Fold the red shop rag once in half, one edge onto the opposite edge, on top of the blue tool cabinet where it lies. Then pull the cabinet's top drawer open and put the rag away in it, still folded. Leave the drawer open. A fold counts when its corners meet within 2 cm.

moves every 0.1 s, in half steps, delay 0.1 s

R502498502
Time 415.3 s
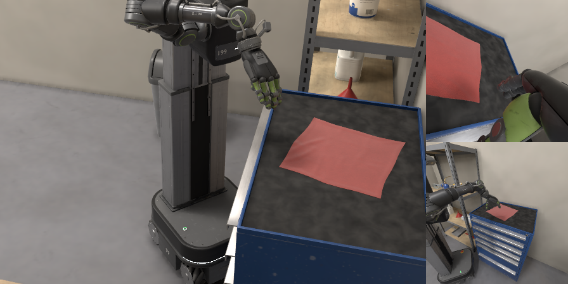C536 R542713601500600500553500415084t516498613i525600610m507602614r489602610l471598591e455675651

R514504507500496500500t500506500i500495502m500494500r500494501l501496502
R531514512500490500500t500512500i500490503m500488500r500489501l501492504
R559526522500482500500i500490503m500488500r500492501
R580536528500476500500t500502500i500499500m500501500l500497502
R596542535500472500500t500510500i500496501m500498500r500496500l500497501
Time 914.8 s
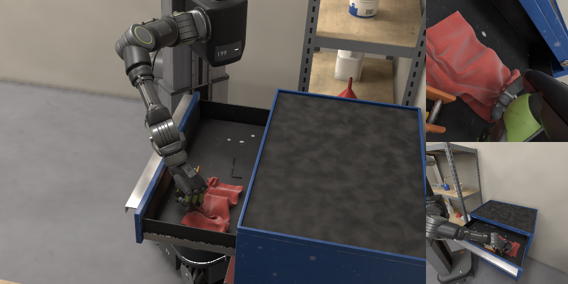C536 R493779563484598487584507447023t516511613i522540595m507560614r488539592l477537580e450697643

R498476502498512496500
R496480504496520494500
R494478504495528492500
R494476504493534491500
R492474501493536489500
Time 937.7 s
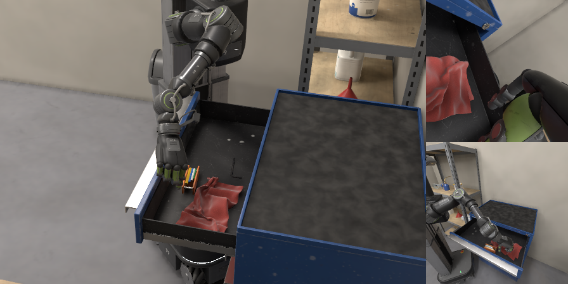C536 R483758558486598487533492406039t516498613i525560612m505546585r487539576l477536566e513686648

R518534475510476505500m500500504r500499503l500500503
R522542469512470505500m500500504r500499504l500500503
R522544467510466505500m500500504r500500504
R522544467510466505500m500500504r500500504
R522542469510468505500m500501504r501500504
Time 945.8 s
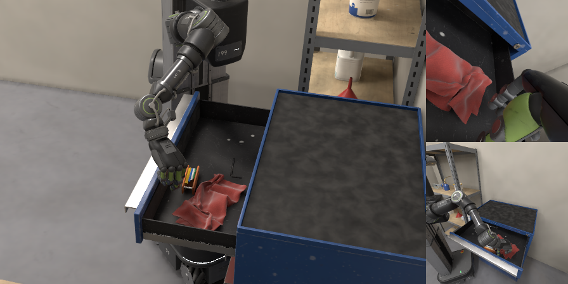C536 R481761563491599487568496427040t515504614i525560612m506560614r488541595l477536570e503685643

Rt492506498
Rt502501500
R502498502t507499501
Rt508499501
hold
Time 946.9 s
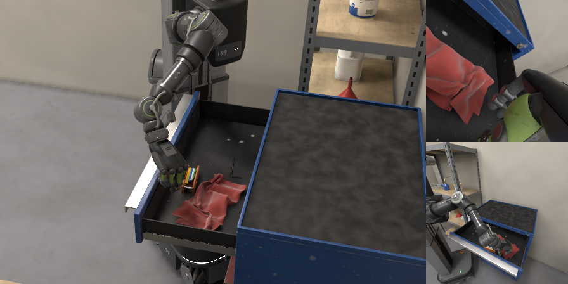C536 R482764561491599488571498429032t514511614i525560612m506560614r488541595l477536570e502689641

R523540484504486500500
R523538484504488500500
R523534486504488500500
R519528487504490500500
R513516493
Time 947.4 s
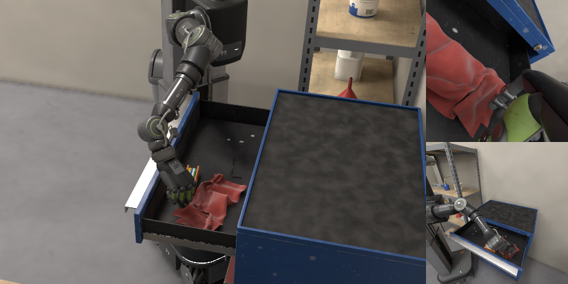C536 R488774557492599492578502438032t514511614i525560612m506560614r488541595l477536570e498698637

R504506498500498500500
hold
R502496504
hold
hold
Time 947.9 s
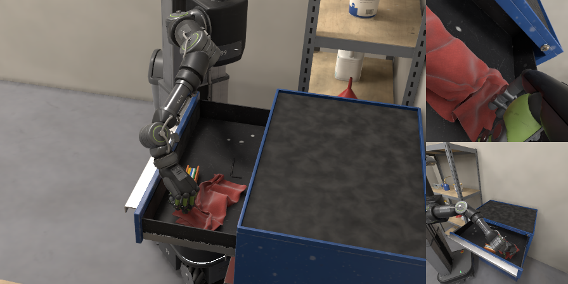C536 R489776556492599493579502439032t514511614i525560612m506560614r488541595l477536570e498699637

Rt502517500
hold
hold
hold
hold
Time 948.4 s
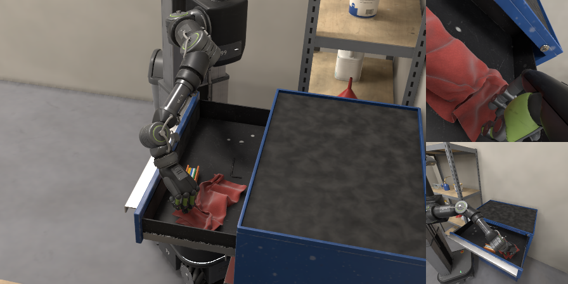C536 R489775556492599493579502439017t516527614i525560612m506560614r488541595l477536570e498699637

Rt500502500
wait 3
R496506504
R492514505500500498500
R489520507
R492518505498500498500
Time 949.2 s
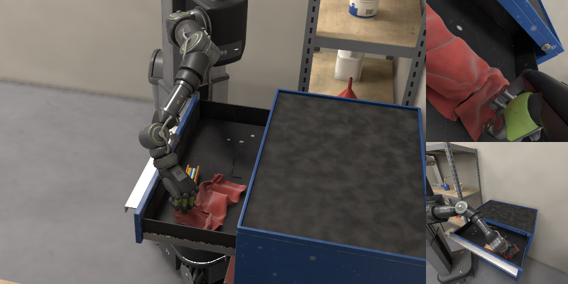C536 R488778556492599493579502439015t516529614i525560612m506560614r488541595l477536570e497701636

R496516506
R500514504
R502512504
R500510502
R500506502
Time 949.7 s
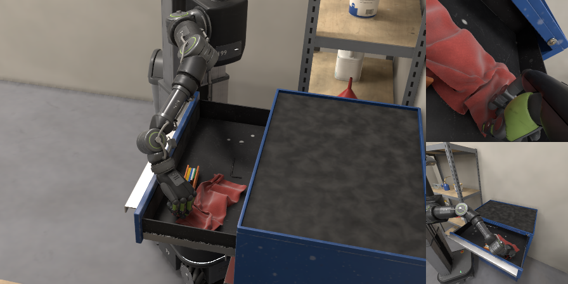C536 R487782557493599492579501439015t516529614i525560612m506560614r488541595l477536570e496703636

hold
Rt500500499
hold
Rt501500499
R500494502
R500486502
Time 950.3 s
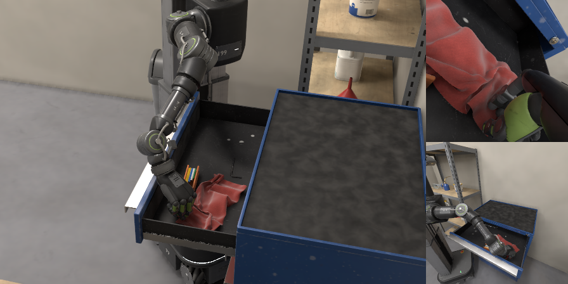C536 R487782557493599492579501439015t516529613i525560612m506559614r488541595l477536570e496703636

R500482502
Rt500500501
hold
hold
hold
Rt500492500
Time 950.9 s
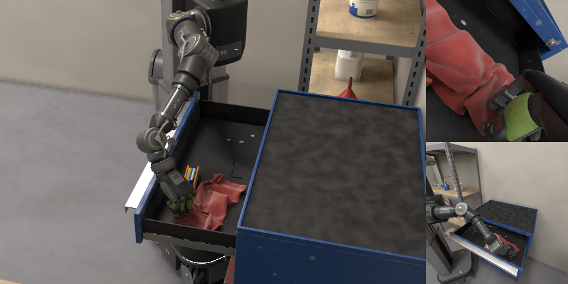C536 R487780557493599492579501439015t517529614i525560612m506559614r488541595l477536570e496702636

Rt500491500
hold
hold
hold
hold
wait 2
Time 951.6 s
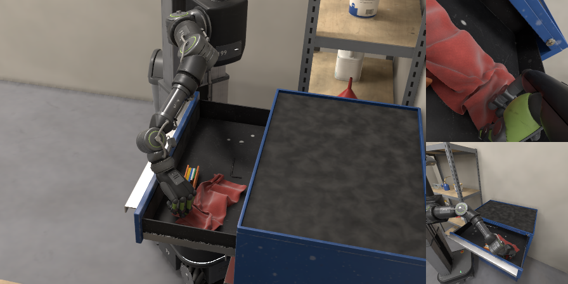C536 R487780557493599492579501439023t516520614i525560612m506559614r488541595l477536570e496702636

hold
R508498499502500502500
R512500495
R513502493502500504500
R506506496
R502510500
R500510502
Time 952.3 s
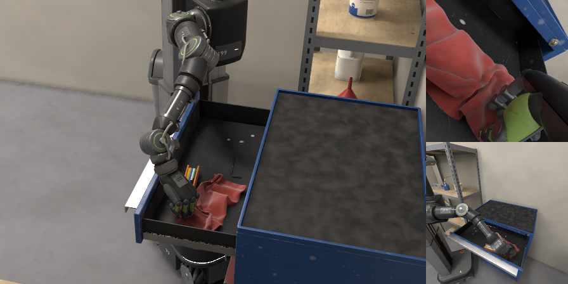C536 R489781555491599494579503439023t516520614i525560612m506559614r488541595l477536570e496704636

R500506502
hold
hold
Rt499515500
hold
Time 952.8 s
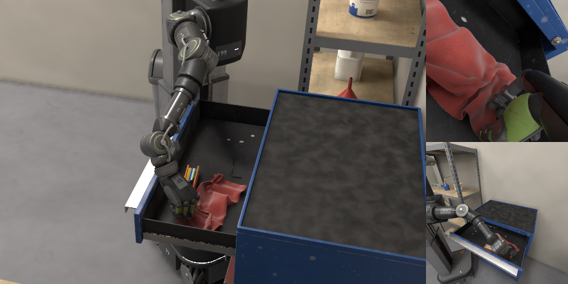C536 R489782555491599493579503439022t516521614i525559612m506559614r488541595l477536570e496704636

Rt500515500
Rt500514499
Rt501514498
Rt502516497
Rt504515496
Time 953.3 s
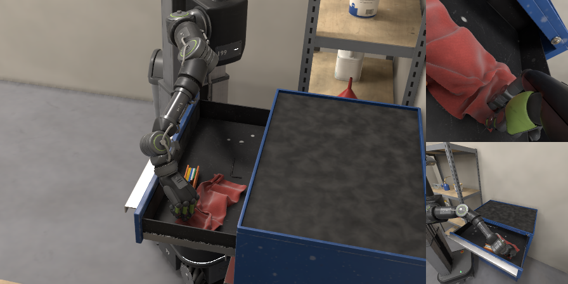C536 R489782555491599493579503439001t515542613i525559612m506559614r488541595l477536570e496704636

Rt503505498
Rt501496500
Rt500493501
hold
Rt499495501
